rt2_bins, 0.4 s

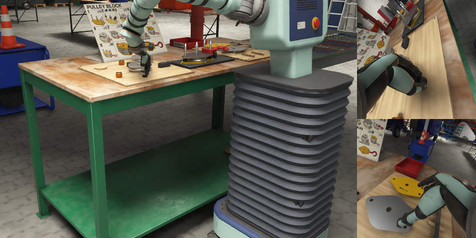R 552 -397 995, 0 53 -85, 100 0 0, 59, tips 13 -9 103, 13 89 104, 5 36 62. L 405 397 878, 0 0 -100, -54 84 0, 16, tips 13 -26 104, 18 -54 105, 3 -54 105. Base. Camera -817 1302 1248, 70 -62 -35, -66 -75 1

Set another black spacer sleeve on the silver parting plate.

0 128 128 128 128 128 128 68 128 128 128 128 128 128 128 128 128 129 128 131 128 128 128 252 128 128 128 128 128 128 128 128 128 128 128 128
